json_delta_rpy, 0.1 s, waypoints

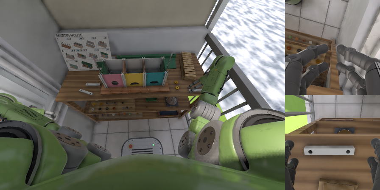R 488 -463 59, 0 0 -100, -3 100 0, 126, tips 19 -74 147, 18 74 146, -18 74 146, -18 -74 146. L 294 582 62, 0 0 -100, -24 97 0, 13, tips 19 14 146, 18 -15 146, -18 -14 146, -18 15 147. Base. Camera 100 -3 672, 50 -3 -86, -5 -100 0

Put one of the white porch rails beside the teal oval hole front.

{"right": {"position": {"x": -2.6, "y": -7.8, "z": -10.0}, "rotation": {"roll": -0.2, "pitch": 0.1, "yaw": -0.9}, "thumb": {"thumb_x": 0.0, "thumb_y": 0.2, "thumb_z": -0.1}, "index": {"index_x": 0.0, "index_y": -0.5, "index_z": 0.0}, "middle": {"middle_x": 0.0, "middle_y": -0.3, "middle_z": 0.0}, "ring": {"ring_x": 0.0, "ring_y": 0.5, "ring_z": -0.2}}, "left": {"position": {"x": -0.2, "y": 1.1, "z": -0.1}, "thumb": {"thumb_x": 0.0, "thumb_y": 0.1, "thumb_z": 0.1}, "index": {"index_x": 0.0, "index_y": 0.1, "index_z": 0.2}, "middle": {"middle_x": 0.0, "middle_y": -0.5, "middle_z": 0.3}, "ring": {"ring_x": 0.0, "ring_y": 0.1, "ring_z": -0.8}}, "base": {"forward": -0.3, "left": 0.8, "turn_left": 0.0}}
